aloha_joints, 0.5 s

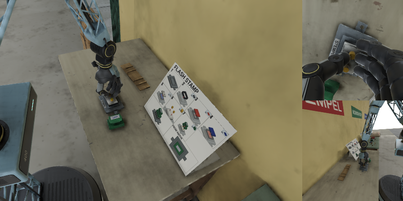R joints -41 37 -2 125 5 18 4, 464 330 867, 0 0 -100, 85 52 0, 8, tips 0 -17 175, 30 15 177, 0 14 178, -30 14 178. Torso joints 555. Base. Camera 423 -394 1616, 24 62 -75, 96 -28 8
[-0.723, 0.646, -0.044, 2.176, 0.085, 0.318, 0.062, 0.05, 0.000, -0.017, 0.175, 0.030, 0.015, 0.177, 0.000, 0.014, 0.178, -0.030, 0.014, 0.178, 0.555, 0.000, 0.000, 0.000]

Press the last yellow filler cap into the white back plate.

[-0.722, 0.653, -0.043, 2.175, 0.085, 0.313, 0.062, 0.06, 0.000, -0.018, 0.175, 0.030, 0.014, 0.177, 0.000, 0.015, 0.177, -0.030, 0.013, 0.177, 0.555, 0.000, 0.000, 0.000]
